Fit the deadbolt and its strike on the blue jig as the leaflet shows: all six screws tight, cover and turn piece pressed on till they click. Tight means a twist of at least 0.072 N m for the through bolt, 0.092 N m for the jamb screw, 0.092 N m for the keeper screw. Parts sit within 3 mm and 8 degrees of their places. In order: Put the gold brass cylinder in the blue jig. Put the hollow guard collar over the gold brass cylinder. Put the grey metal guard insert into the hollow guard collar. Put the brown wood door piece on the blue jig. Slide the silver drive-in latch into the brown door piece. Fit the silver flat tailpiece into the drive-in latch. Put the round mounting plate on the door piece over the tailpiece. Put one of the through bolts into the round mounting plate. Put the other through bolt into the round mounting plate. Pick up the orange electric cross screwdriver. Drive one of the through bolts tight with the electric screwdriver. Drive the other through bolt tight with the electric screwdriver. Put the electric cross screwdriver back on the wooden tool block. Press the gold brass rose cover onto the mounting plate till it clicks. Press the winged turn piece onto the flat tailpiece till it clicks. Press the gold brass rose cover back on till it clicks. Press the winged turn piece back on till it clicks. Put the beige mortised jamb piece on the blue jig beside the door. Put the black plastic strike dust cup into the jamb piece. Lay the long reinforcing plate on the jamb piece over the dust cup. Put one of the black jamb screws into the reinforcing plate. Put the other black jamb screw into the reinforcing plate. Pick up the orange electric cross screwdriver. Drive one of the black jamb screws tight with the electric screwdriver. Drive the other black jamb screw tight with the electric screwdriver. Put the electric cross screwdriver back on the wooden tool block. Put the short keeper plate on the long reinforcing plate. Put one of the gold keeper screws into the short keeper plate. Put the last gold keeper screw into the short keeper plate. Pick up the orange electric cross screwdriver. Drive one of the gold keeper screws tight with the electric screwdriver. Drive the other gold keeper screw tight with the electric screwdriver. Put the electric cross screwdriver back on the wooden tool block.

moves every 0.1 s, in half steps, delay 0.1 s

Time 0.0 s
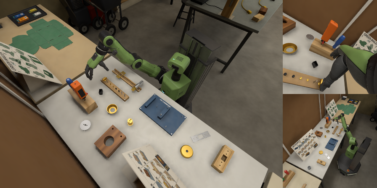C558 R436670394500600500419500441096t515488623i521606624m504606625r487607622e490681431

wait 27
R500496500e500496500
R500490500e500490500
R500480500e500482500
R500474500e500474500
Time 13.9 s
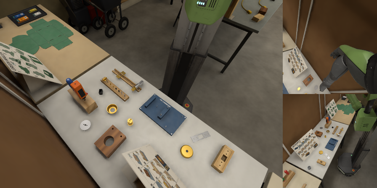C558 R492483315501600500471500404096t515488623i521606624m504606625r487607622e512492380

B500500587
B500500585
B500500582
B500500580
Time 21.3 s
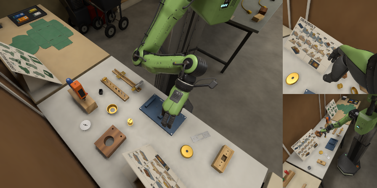C558 R531641309504599489432495427054t515512624i524581625m506581625r490540566e500625385

R446578549508514504500
R442576543508514504500
R439572538508516504500
R435572533506516505500
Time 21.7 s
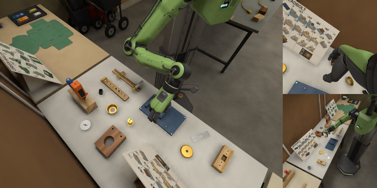C558 R521655318501600493426496433054t515512624i524581625m506581625r490540566e492621394

R429574527504516505500
R425572522501514504500
R423566516501514504500
R426558513501514504500
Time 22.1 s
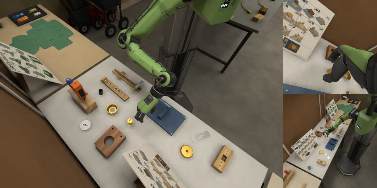C558 R506670323498600496419496442054t515512624i524581625m506581625r490540566e485615401

R432550509499512504500
R440540509499510503500
R450530507499508503500
R462520506499506503500
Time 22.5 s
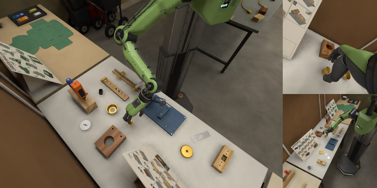C558 R492681326495600496414494449054t515512624i524581625m506581625r490540566e482612403

R476510503
R490504501
R498500501500502500500
hold
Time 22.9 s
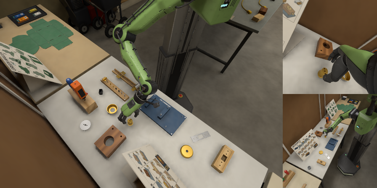C558 R486684326494600496413493451054t515512624i524581625m506581625r490540566e481611403

hold
hold
R500508500502498499500
R501518502501494497500
R499526503503492497500
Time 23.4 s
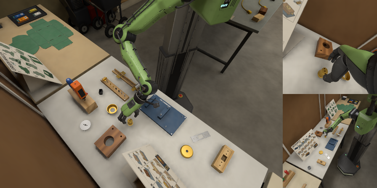C558 R486686327494600497413493451054t515512624i524581625m506581625r490540566e481611404

R498528501503492497500
R498530501503494495500
R499532503503494495500
R499528503501492497500
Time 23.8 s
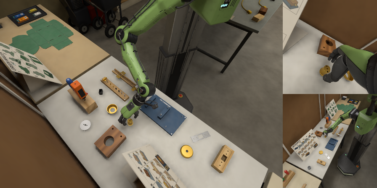C558 R486691327497600498415496447054t515512624i524581625m506581625r490540566e483613404

R499520503501494497500
R499512503
hold
hold
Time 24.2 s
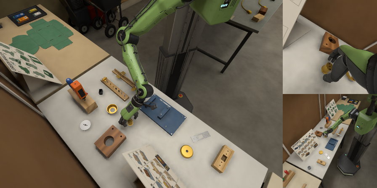C558 R486696327499600499417499444054t515512624i524581625m506581625r490540566e484615405

hold
Rt500506500i500495500m501495500
hold
Ri500495500m500495500
Rt500504500i500495500m500495500
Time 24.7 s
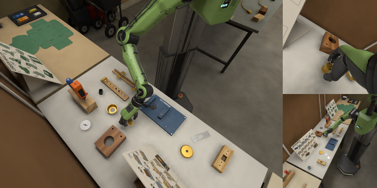C558 R486695327499600499417499444044t515518624i524576625m507577625r490540566e484615405

Rt500504500i500495500m500495500
Ri500495500m500495500
Rt500504500i500495500m500495500
Rt500504500i500495500m500495500
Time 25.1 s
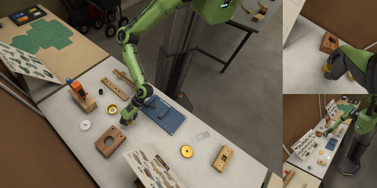C558 R486695327499600499417499444035t515521624i524571625m506571625r490540566e484615405

Rt500504500i500495500m500495500
Rt500504500i500495500m500495500
Rt499504500i500495500m500495500
Rt499504500i499500500m500497500
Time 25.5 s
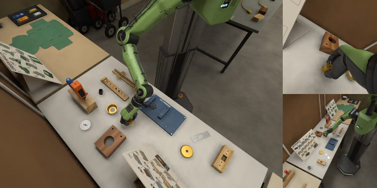C558 R486695327499600499417499444025t516525624i524565626m506565626r490540566e484615405

Rt500507499i499496499m500497499r500500499
Rt502520494i498490497m499491496r500500497
Rt504532487i498483494m499484492
Rt504535485i498482493m499483492r500500497
Rt504535485i497480493m499482492r500500497
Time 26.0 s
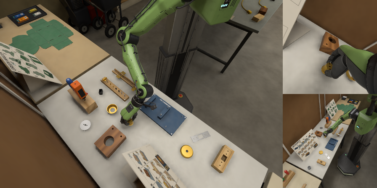C558 R486696327499600499417499444020t516529624i524564625m506564625r490540564e484615405

hold
Rr500500497
Rt503534485
Ri498479492r500501497
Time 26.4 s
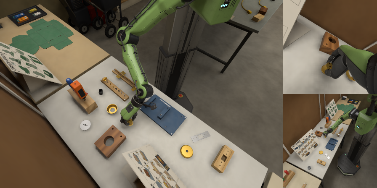C558 R486695327499600499417499444019t516529624i523564626m504562625r490540560e484615405

R500494500
R500486500499500503500
R502476499499498503500r500501498
R505470496497498503500
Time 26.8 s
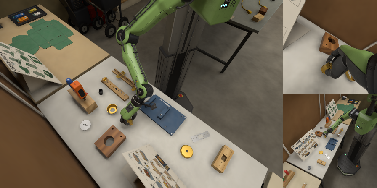C558 R485694327498600499417498444019t515529624i525564626m504562625r490541558e483613405

R508466491494496502500
R514466485491494499500
R522464478489490497500
R533460471487486493500
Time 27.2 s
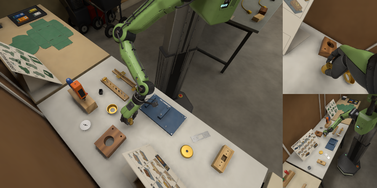C558 R487687325498600494419495441019t515529624i525564626m504562625r490542556e479609404

R542460466484484490500
R550460467483482486500
R557462469484482484500
R560464472484484484500
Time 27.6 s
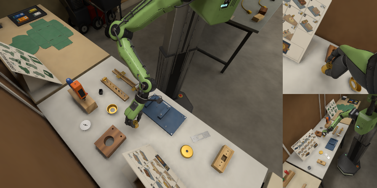C558 R495680318505599485425494434019t515529624i525564626m504562625r490542556e477606403

R560468477486486481500
R559470481485486480500
R557476488486488477500i495478491r500501499
R556480493488490475500
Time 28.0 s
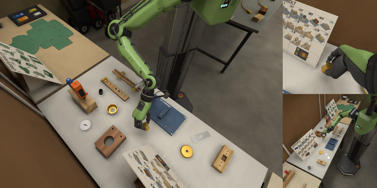C558 R508673313520595476432495426019t515529624i525564626m504562625r490542556e476604402

R557484495488490475500
R555484495490490474500
R554484498490492474500
R551484501492494473500
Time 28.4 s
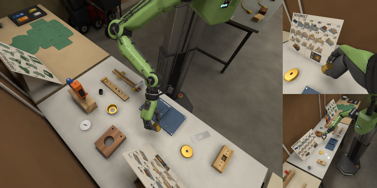C558 R520669311538587470437500422019t515529624i525564626m504562625r490543555e476605403

R549486501492496473500
R546486500491496471500
R546486500491496471500
R542486501492496473500
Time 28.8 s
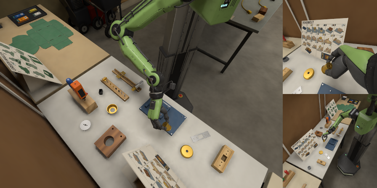C558 R531666311556576466441507419019t515529624i525564626m504562625r490543555e478607405

R540484502492496473500
R540482502491496471500
R543480503491498471500
R540478502492498473500
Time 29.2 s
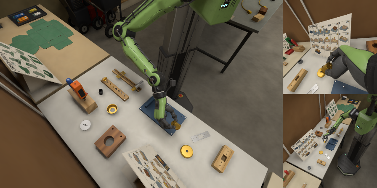C558 R542662311572559464446515417019t515529624i525564626m504562625r490543555e481611409

R539474502492498473500
R539472502492496473500
R539470504491496471500
R537470505491496471500
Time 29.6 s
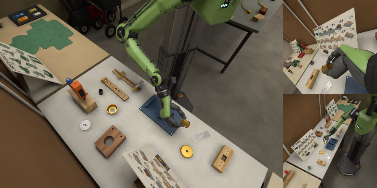C558 R550656312583542462451520415019t515529624i525564626m504562625r490543555e485615411

R537466503490496474500
R535464504490496476500
R531464505490494476500
R525468505491494478500
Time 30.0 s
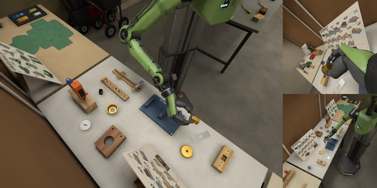C558 R557649313589525463457522413019t514529624i524564626m504562625r490543555e487617413

R518472505493496483500i496477490
R514478504496496489500
R507484502498498492500
hold
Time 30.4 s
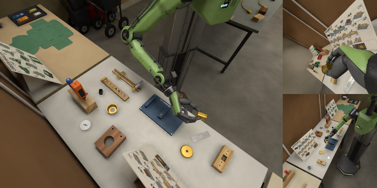C558 R562643314593512465463523410018t514529624i526563625m504562625r490543555e489618414

hold
R501500502498500501500
hold
hold
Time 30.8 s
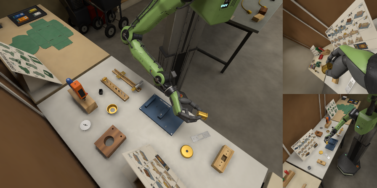C558 R562642314593510465464523410018t513529624i526563625m504562625r490543555e489618414

R500494500t507534485i494477490m502483492
R500480500e499482498
R500466500m501484493e497468499
R501462502i497478491m499486494e497462499
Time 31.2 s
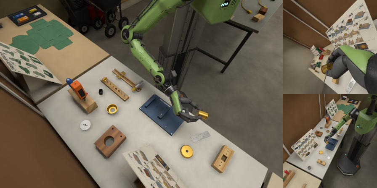C558 R562639314593510465464523410020t514527624i522563625m508562625r490543555e489615413

R501468502i499479492m498487495e500468500
R501482502
hold
Rt507535485i496477491m499486494
